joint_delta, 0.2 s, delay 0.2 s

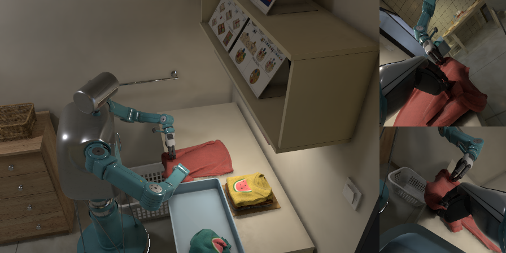R joints 83 47 -101 104 104 -35 -45, 439 -104 13, 1 11 -99, 7 99 11, 1, tips 16 42 122, 21 57 124, 4 59 123. L joints 37 35 -39 104 85 -64 -51, 438 75 31, 3 -30 -95, -6 95 -30, 0, tips 16 -43 122, 21 -57 124, 4 -58 124. Torso joints 263. Base. Camera 289 -1435 1378, 14 79 -60, 98 -19 -3

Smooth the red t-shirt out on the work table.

R498499498498499500499499t501507497i499494498m500498499 L513492496510491495525524t499517502i500491501m500491501
